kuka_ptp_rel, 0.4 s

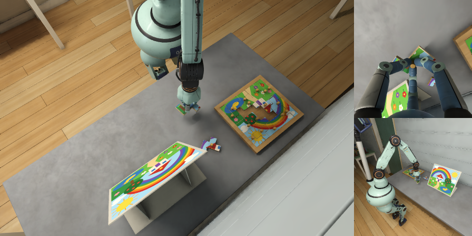R joints 29 26 119 8 27 -50, 346 -208 83, 0 -1 -100, 97 25 -1, 8, tips 0 -12 146, 11 6 146, -10 5 146. Torso joints 255. Base. Camera 679 -517 932, -34 25 -91, 63 78 -2

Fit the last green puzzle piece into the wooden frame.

PTP_REL {A1 -10.78, A2 1.47, A3 -4.52, A4 -3.10, A5 2.40, A6 15.46}
GRIP(0.0)
